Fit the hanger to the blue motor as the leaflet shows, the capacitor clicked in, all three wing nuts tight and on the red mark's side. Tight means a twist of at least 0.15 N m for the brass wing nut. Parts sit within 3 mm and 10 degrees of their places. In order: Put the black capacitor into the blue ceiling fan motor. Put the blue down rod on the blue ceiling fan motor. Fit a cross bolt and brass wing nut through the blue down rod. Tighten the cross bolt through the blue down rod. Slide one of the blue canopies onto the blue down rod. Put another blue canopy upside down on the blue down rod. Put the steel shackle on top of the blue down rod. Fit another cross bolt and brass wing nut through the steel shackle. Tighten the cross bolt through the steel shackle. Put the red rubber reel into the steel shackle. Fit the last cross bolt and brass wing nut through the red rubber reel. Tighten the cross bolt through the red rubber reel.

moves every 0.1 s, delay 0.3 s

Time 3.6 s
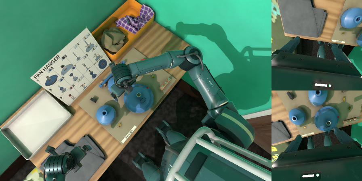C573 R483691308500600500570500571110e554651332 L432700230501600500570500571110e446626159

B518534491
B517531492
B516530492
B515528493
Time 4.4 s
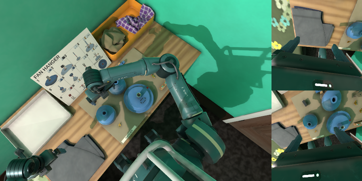C573 R457691303500600500574500568110e529651323 L403700228501600500574500567110e412626155

B510518495
B508515496
B507512497
B505510497
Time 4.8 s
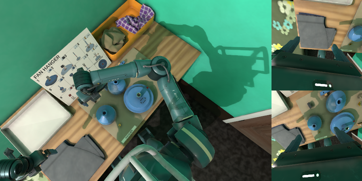C573 R449691302500600500575500566110e521651320 L393700227501600500575500566110e401626155

B504508498
B503505499
B501503500
hold
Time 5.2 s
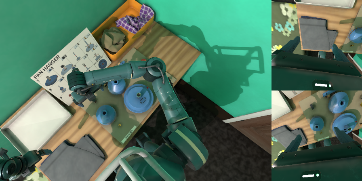C573 R444691301500600500576500566110e516651319 L388700227501600500576500565110e394626154

hold
hold
hold
R499504501500502500500
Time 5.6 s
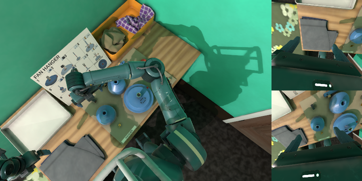C573 R443691301500600500576500566110e514651318 L387700227501600500576500565110e393626154

R498509502500505500500
R495517505500510500500
R493523508500515500489
R492527510500518500500
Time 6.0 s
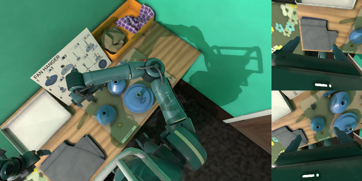C573 R443692301500600500576500565110e514651318 L387700227501600500576500565110e393626154

R492528510500518500482
R492530510500518500500
R491530510500519501489
R491529509500519501500
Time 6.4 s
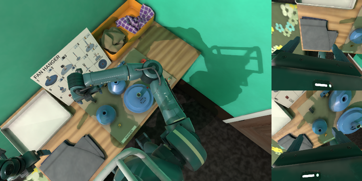C573 R440702304501600500589500546094e513655318 L387700227501600500576500565110e393626154

R492530509500519500489
R493530509500518500500
R493530509500518500488
R493530508500519501500
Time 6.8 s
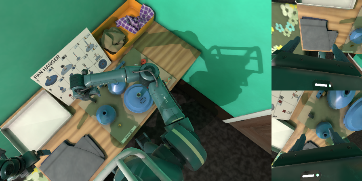C573 R437715308500600500598500520075e511661318 L387700227501600500576500565110e393626154

R493530507500519501500
R494531507500519500500
R494531506500518500500
R495531505500518500500
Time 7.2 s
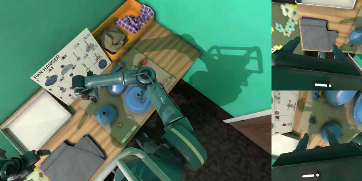C573 R434726312500600500600500497058e509667316 L387700227501600500576500565110e393626154

R496530505500518500500
R496526504500515501500
R498521503501512501500
R499515501500509500500
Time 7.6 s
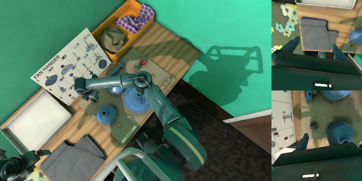C573 R432739314500600499595499470058e506674314 L387700227501600500576500565110e393626154

R499509501500506500500
R499504500
R500502500
hold
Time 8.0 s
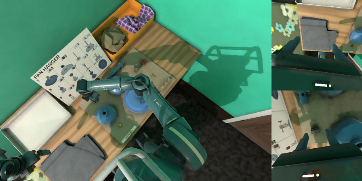C573 R431749316500600500588500452058e505679312 L387700227501600500576500565110e393626154

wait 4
R499502500
R498505499
R496510498500498500500
R494513498500497500500
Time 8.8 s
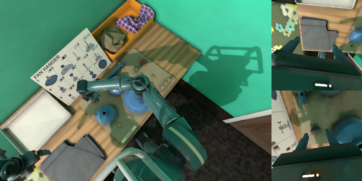C573 R431749315500600500587500451058e504679311 L387700227501600500576500565110e393626154

R494516498
R496516498500499500500
R499514499
R499510500
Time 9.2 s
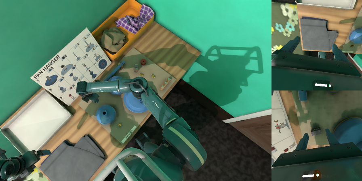C573 R429754315500600500588500453058e502681309 L387700227501600500576500565110e393626154

R500506500
hold
hold
hold
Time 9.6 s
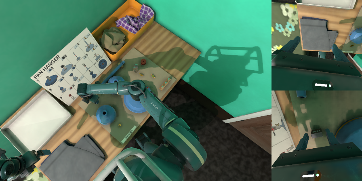C573 R428759315500600500589500454058e500684307 L387700227501600500576500565110e393626154

R500500500500500500460
R500500500500500500460
R500500500500500500460
R500500500500500500460
R500500500500500500462
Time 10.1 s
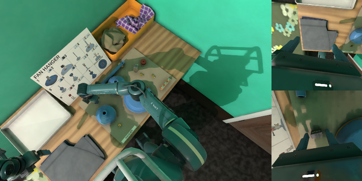C573 R428759315500600500589500454051e500684307 L387700227501600500576500565110e393626154

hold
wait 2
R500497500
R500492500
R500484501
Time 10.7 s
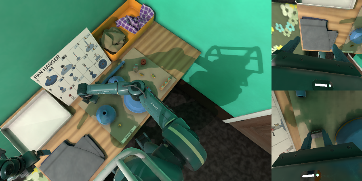C573 R428759315500600500589500454035e500684307 L387700227501600500576500565110e393626154

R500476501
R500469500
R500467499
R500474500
